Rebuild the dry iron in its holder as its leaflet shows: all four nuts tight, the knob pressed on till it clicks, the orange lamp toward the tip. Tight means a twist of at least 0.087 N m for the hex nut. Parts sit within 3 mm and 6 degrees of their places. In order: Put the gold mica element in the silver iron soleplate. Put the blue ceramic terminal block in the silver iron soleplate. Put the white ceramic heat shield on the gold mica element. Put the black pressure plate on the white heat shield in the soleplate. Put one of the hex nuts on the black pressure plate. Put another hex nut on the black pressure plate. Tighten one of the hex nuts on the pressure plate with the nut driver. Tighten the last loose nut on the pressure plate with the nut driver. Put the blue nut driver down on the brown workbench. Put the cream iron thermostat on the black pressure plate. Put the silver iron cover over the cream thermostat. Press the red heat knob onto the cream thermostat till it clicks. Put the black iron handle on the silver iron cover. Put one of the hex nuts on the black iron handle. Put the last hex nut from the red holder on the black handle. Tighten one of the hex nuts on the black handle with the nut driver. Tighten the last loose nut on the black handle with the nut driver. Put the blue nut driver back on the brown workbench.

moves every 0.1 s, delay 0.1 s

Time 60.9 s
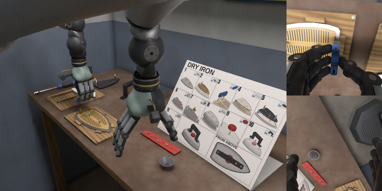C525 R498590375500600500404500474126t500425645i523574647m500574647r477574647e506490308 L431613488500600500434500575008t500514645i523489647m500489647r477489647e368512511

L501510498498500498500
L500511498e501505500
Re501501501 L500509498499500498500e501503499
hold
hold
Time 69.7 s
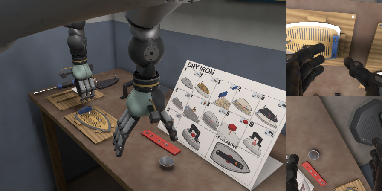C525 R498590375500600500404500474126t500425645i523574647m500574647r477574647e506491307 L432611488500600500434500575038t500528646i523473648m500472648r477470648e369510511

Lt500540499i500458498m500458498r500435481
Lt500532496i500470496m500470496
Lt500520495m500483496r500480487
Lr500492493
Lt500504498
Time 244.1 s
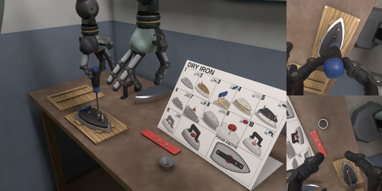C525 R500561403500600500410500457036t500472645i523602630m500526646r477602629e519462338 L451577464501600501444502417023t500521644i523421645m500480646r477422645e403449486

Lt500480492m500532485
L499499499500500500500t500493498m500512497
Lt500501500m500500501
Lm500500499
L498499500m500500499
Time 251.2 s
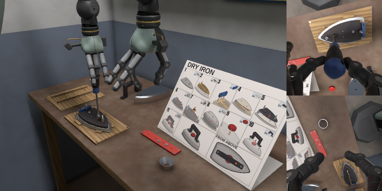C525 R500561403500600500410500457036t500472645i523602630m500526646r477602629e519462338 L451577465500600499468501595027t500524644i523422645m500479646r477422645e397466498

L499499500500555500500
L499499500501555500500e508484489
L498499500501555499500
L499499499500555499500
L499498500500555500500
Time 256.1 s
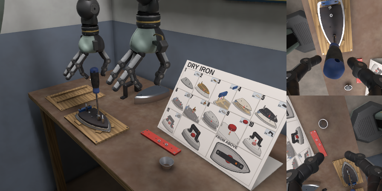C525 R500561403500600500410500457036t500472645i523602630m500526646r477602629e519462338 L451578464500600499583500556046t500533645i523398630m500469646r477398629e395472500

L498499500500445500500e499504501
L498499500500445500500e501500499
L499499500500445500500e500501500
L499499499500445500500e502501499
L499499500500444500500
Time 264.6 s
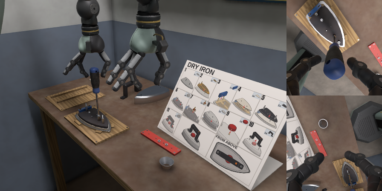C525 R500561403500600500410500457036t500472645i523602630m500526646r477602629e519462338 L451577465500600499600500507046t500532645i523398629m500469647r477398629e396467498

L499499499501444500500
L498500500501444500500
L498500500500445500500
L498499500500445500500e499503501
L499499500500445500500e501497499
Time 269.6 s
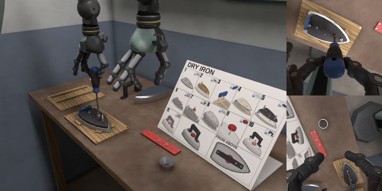C525 R500561403500600500410500457036t500472645i523602630m500526646r477602629e519462338 L451577465499600500581500442025t500523644i523422645m500480646r477423645e401454490

L499499500500555500500e501501499
L499499500500555500500e500502501
L498499500500556500500
L498499500500555500500
L498499499500551500500
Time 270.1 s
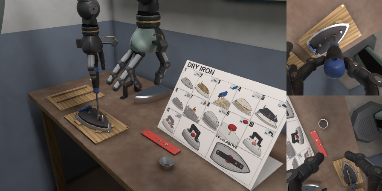C525 R500561403500600500410500457036t500472645i523602630m500526646r477602629e519462338 L451577465499600500490500400025t500523644i523422645m500480646r477423645e401454489

L498499499500532500500
L499499500500511499500
hold
L498499500
Lt500479492i500501500m500532485
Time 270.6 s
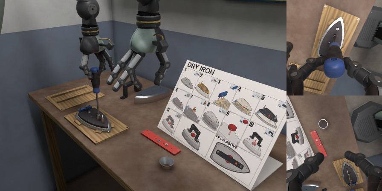C525 R500561403500600500410500457036t500472645i523602630m500526646r477602629e519462338 L451577465500600501444501417025t500523644i523422645m500480646r477423645e403450486

Lt500493498i500501500m500512497
Lt500501500i500499500m500500501
Li500499500m500500499
Lm500500499
Lt500500499m500500499
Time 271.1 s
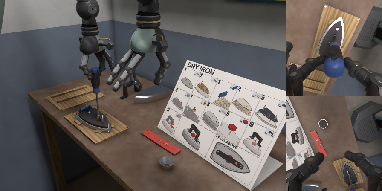C525 R500561403500600500410500457036t500472645i523602630m500526646r477602629e519462338 L451577464500600501445501417030t500525645i523421645m500477647r477423645e403450486

Lt500502500m500498500
Lt500507500i500492496m500493500r500492496
Lt500510500i500486492m500491500r500486492
Lt500507500i500486492m500494500r500486492
Lt500503500i500487491r500487491
Li500489492r500489493
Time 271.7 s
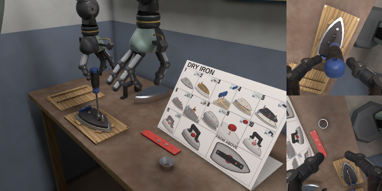C525 R500561403500600500410500457036t500472645i523602630m500526646r477602629e519462338 L451577465500600501445501417045t500532644i523410639m500469647r477412639e403450486

L498499500500496500500i500491493r500492494
L498499500500477500500t500500501r500493495
L498499500500456500500
L499500500500447500500
L499500500500445500500r500497497
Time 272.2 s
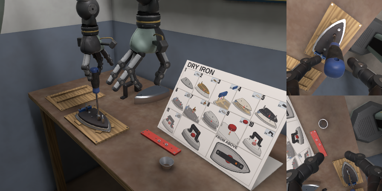C525 R500561403500600500410500457036t500472645i523602630m500526646r477602629e519462338 L451577465500600501476501403046t500533645i523398630m500469647r477400632e402453489

L499499500500445500500
L498499500500445500500r500498498
L498499500500446500500r500497497
L499499499500445500500
L499499499500445500500e497514506
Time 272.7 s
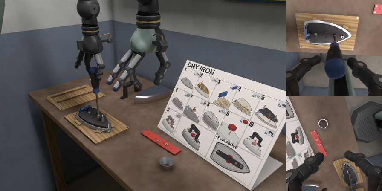C525 R500561403500600500410500457036t500472645i523602630m500526646r477602629e519462338 L451577465499600500572500430046t500533645i523398630m500469647r477400631e398462495

L499500500501445500500
L499500500501445500500
L498499500500445500500
L498499500500445500500e497514505
L498499500500445500500
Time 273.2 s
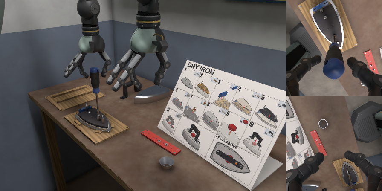C525 R500561403500600500410500457036t500472645i523602630m500526646r477602629e519462337 L451577465500600500596501527046t500533645i523398630m500469647r477400631e396470499

L498499500500445500500
L498500499500445500500e498510502
L499500500501445500500e501499499
L499499500501445500500
L499498499500445500500e501499500
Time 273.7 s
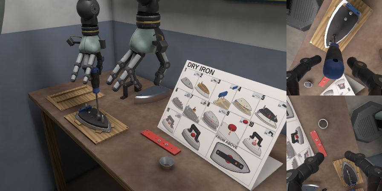C525 R500561403500600500410500457036t500472645i523602630m500526646r477602629e519462337 L451578465500600500524500597046t500533645i523398630m500469647r477400631e395475501

L498499500500445500500e501499500
L498499501500445500500e501498499
L498501500500444500500e500501500
L499499500500445499500e500502500
L499499499500446499500e501499499
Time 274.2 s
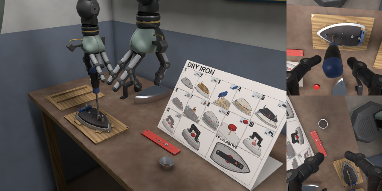C525 R500561403500600500410500457036t500472645i523602630m500526646r477602629e519462338 L451577465500600500428500569046t500533645i523398630m500469647r477400631e395475501

L498500499500445500500
L498499499500445500500e501502499
L498499500500444500500e501498499
L498499499500449500500
L498499499500468500500
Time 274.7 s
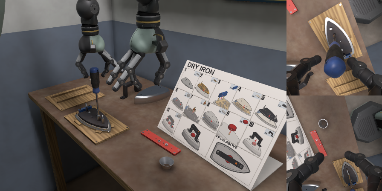C525 R500561403500600500410500457036t500472645i523602630m500526646r477602629e519462337 L451577465500600501404500473046t500533645i523398630m500469647r477400631e395475501

L498500500500489500500
hold
Lt500498500m500502500r500498498
Lt500494500m500505500
Lt500491500m500509500
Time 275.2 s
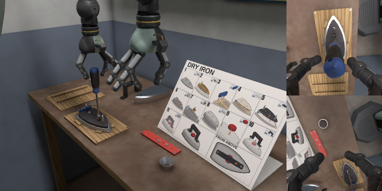C525 R500561403500600500410500457036t500472645i523602630m500526646r477602629e519462337 L451577465500600501415500447045t500532645i523398630m500470647r477400632e394477501

Lt500489500m500511500r500497497
Lm500508500
Lt500492498i500501501m500511497r500498498
Lt500483493i500504504m500526488r500501500
Lt500473487i500506505m500540478r500503502
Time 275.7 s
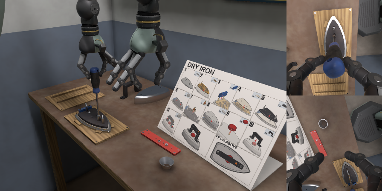C525 R500561403500600500410500457036t500472645i523602630m500526646r477602629e519462337 L451577465500600501415500447029t500524646i523398630m500477647r477402633e394477501

L498499500500503500500t500472487i500507506m500541477r500505504
L498499500500520500500t500471486i500507506m500542476r500504503e501492499
L498498499500539499500i500505504r500503502
L498498499500548500500t500472487i500504503
L499498500500549500500i500503502
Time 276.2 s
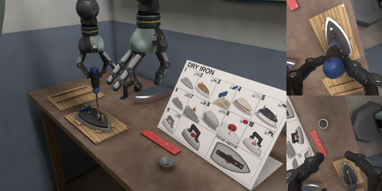C525 R500561403500600500410500457036t500472645i523602630m500526646r477602629e519462337 L451578464500600500401500484026t500522645i523408638m500478646r477411640e395475501

L499498500500549500500e504487496
L498498500500549500500
L498499500500549500500i500501501r500498499e505487494
L498499500500550500500
L499499500500549500500e505486493
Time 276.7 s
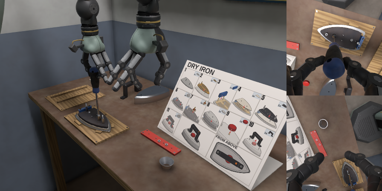C525 R500561403500600500410500457036t500472645i523602630m500526646r477602629e519461338 L451577464501600500428500569026t500522645i523411640m500478646r477413641e396468499

L499499500500549500500
L498499500500549500500
L498499500500548500500e505487492
L498498500500548500500
L498499500500546500500
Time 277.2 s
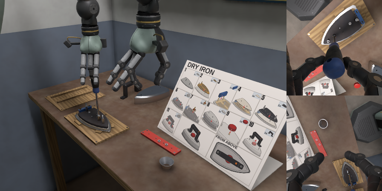C525 R500561403500600500410500457036t500472645i523602630m500526646r477602629e519462338 L451577465500600499512501599026t500522645i523413641m500478646r477411640e398461495

L499499500500529500500
hold
hold
hold
hold
L498499499500520499500e503492494
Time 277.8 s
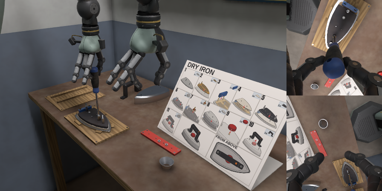C525 R500561403500600500410500457036t500472645i523602630m500526646r477602629e519462338 L451577465500600499545501589026t500522645i523413641m500478646r477411640e399458493

L498499499500539499500
L499499500501545500500e504497495
L499499500501546500500
L499499500500546500500e501502500
L498499500500546500500
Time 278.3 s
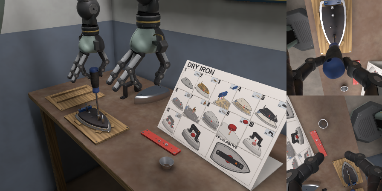C525 R500561403500600500410500457036t500472645i523602630m500526646r477602629e519462338 L451577464500600500589500545026t500522645i523413641m500478646r477411640e401455490

L498499501500546500500e501500499
L498499500500546500500e500502501
L498499499500546500500e500502501
L498499500500543500500e500502501
L499499500500527500500
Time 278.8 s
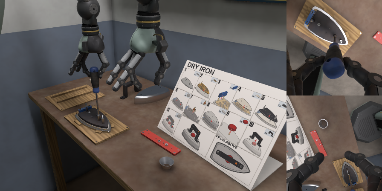C525 R500561403500600500410500457036t500472645i523602630m500526646r477602629e519462338 L451577465499600500592501461026t500522645i523413641m500478646r477411640e401455490

L499499500500510499500
hold
hold
L498499500500522500500
L498499499500544500500e502499498
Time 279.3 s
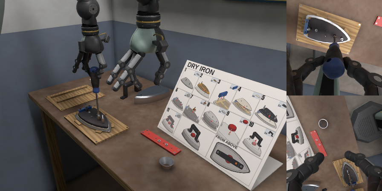C525 R500561403500600500410500457036t500472645i523602630m500526646r477602629e519462338 L451577465500600500580500440026t500522645i523413641m500478646r477411640e401455491

L499499499500552500500e501501500
L499499499500548500500e500504502
L498499500500530500500
L498499500500512500500
hold
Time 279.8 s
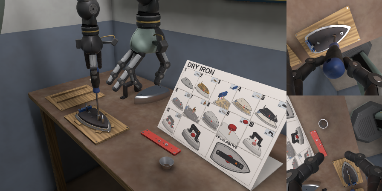C525 R500561403500600500410500457036t500472645i523602630m500526646r477602629e519462338 L451577465499600500516500401026t500522645i523413641m500478646r477411640e401455490

hold
L498499500500514500500
L498499500500528500500
L499499499500533500500
L499499499500530500500
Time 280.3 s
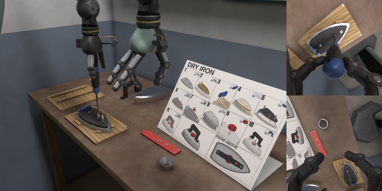C525 R500561403500600500410500457036t500472645i523602630m500526646r477602629e519462338 L451577465499600501494500400026t500522645i523413641m500478646r477411640e402453489

L499499500500519499500
hold
L498499500499502500500
hold
hold
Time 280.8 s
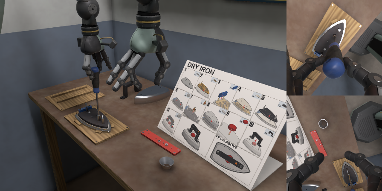C525 R500561403500600500410500457036t500472645i523602630m500526646r477602629e519462338 L451577465500600500467500406026t500522645i523413641m500478646r477411640e402451487

L499498499500492500500
L499498499500484500500
L498497500500488500500
L497496501500496500500
L498495500
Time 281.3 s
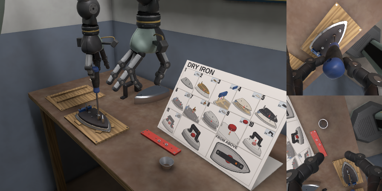C525 R500561403500600500410500457036t500472645i523602630m500526646r477602629e519462338 L451577465499600500482500402026t500522645i523413641m500478646r477411640e402452488

L499492500
L499485501
L500480504
L500484511
L500492516
